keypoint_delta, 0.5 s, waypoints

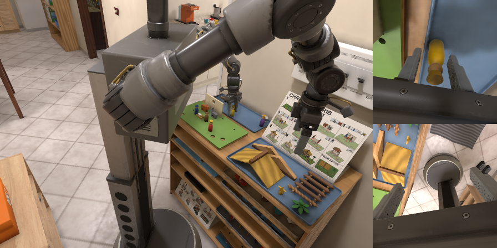R 363 452 556, 0 100 0, -34 0 -94, 110. L 329 816 1259, 10 98 -14, 80 0 60, 44. Base. Camera 862, 2 59 80, 100 -4 0

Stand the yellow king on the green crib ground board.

R500501501500499499500499499 L500500500465500474535500527 B500500500
